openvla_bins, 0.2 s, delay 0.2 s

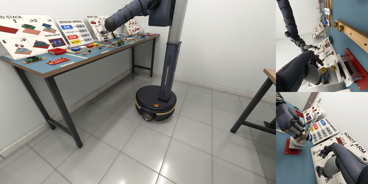R -348 -783 1420, -25 86 44, -86 1 -51, 33, tips 15 23 124, 24 71 125, 7 71 125, -10 40 66, -21 39 59. L -366 -678 1309, -76 7 64, -47 62 -62, 14, tips 14 -26 124, 16 -68 125, 6 -43 74, -10 -40 65, -21 -39 58. Base. Camera 1127, 2 -83 -55

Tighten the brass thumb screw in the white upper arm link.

128 129 127 128 128 128 87 128 128 128 128 128 128 128 128 128 128 128 128 128 128 128 127 130 126 157 136 115 33 128 133 128 128 130 128 128 128 128 128 128 128 128 128 128 128 128 128
